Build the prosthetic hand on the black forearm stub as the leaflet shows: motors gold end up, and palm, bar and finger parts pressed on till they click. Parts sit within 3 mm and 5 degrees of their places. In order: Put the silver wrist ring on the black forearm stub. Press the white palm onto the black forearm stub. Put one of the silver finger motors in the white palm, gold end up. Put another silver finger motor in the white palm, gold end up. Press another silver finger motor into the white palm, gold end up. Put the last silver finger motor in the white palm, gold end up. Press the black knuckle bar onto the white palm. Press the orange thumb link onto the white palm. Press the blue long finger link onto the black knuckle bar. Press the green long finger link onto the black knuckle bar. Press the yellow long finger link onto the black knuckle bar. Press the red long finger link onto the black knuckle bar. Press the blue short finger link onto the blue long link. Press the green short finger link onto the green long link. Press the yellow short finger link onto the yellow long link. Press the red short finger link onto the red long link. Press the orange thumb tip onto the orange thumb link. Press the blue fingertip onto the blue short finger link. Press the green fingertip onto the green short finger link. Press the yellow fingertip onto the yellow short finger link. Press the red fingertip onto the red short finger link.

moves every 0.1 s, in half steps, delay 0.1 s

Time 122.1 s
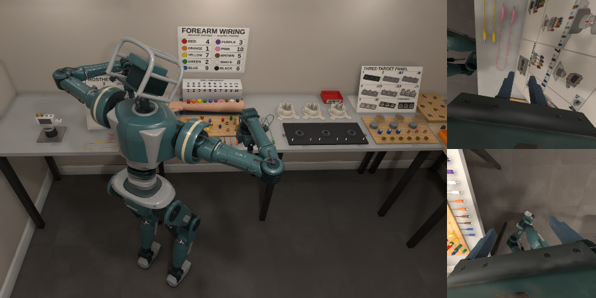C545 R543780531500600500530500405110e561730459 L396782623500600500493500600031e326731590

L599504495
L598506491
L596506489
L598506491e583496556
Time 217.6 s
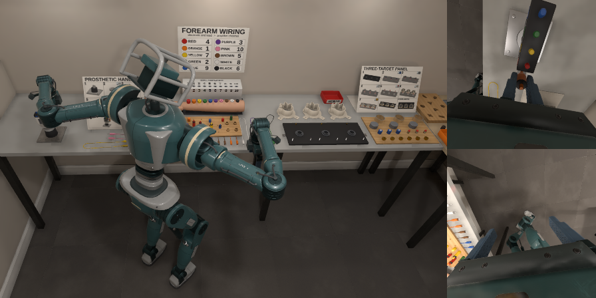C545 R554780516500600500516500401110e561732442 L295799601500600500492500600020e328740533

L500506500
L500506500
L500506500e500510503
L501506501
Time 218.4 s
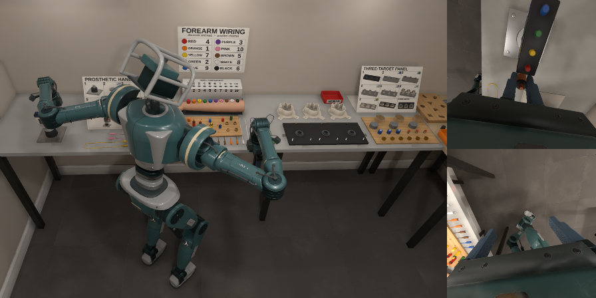C545 R554780516500600500516500401110e561732442 L295801601500600500492500600020e328742533

L501510499
L501512499
L500500500
hold
hold
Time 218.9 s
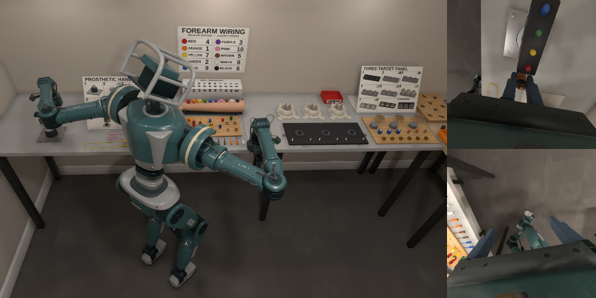C545 R554780516500600501516500401110e561732442 L295801600500600500492500600020e328742533

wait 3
L499502499
hold
hold
L500504500
L499506501
L499508501
L499510501
hold
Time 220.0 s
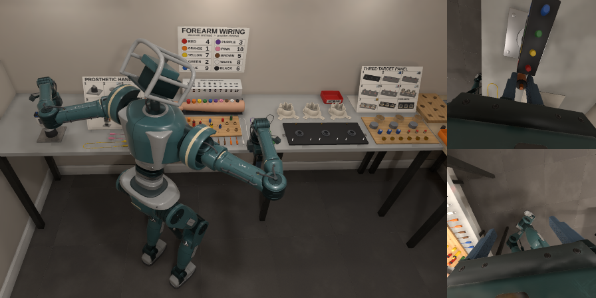C545 R554780516500600501516501401110e561732442 L295801600500600500492500600020e328742533

L497512500
L499514499
L499516499
L499518499
L499502501
hold
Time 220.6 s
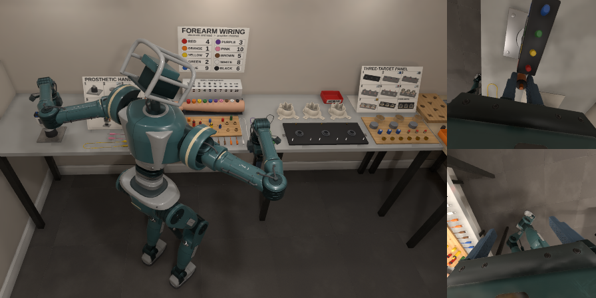C545 R555780516500600501516501401110e561732442 L295801600500600501492499600020e328742533

hold
hold
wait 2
L500504500
hold
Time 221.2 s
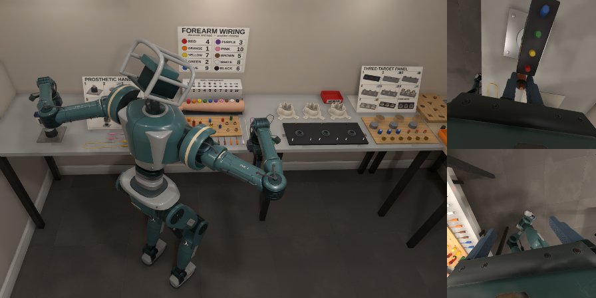C545 R554780516500600501516500401110e561732442 L295801601500600500492500600020e328742533

L500506500
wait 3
L500508500
hold
L501506499
L500506497
hold
L497508497
L497506500
hold
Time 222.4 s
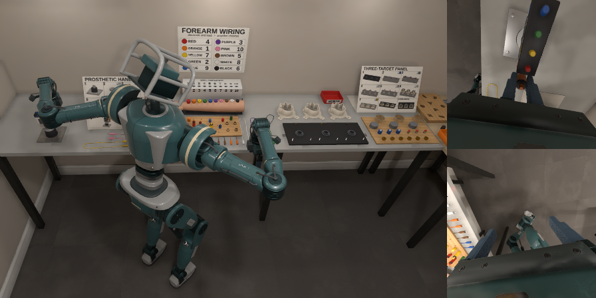C545 R554780516500600501516500401110e561732442 L295801600500600501492499600020e328742533

L499506499
hold
L500502497
L501506499
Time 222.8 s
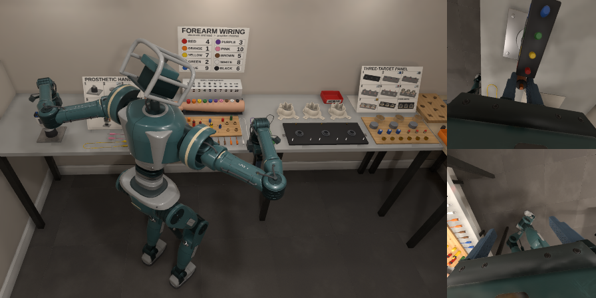C545 R554780516500600500516500401110e561732442 L295802601500600500492500600020e328742533

L500510500
L499512499
L499510499500500500500
L500512500
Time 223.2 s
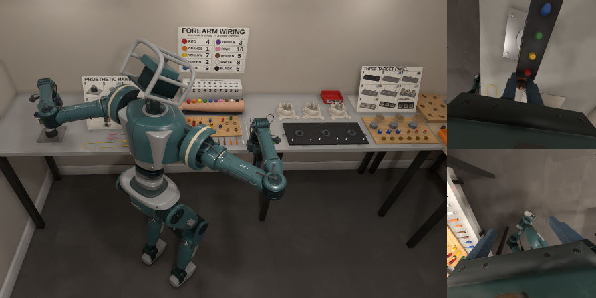C545 R554780516500600501516500401110e561732442 L295803601500600500492500600020e328742534

hold
L500514500
L500516500
L499516499499500499500
hold
L499516499499500499500
L500516500497500497500
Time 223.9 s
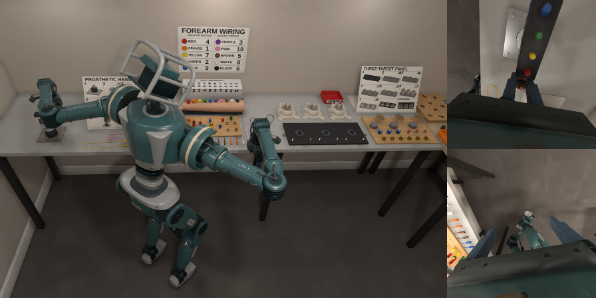C545 R555780516500600501516501401110e561732442 L295803601501600500492500600020e328742534

L499502501500500500500
hold
hold
R500500500
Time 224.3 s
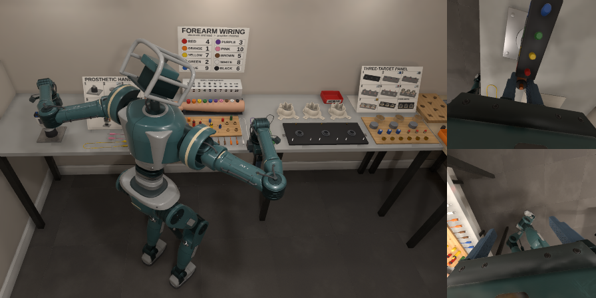C545 R554780516500600500516500401110e561732442 L295803601501600500492500600020e328742534

hold
hold
hold
L499500501
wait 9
L499498501
L499496501
L499494501
L499492501
L499490501
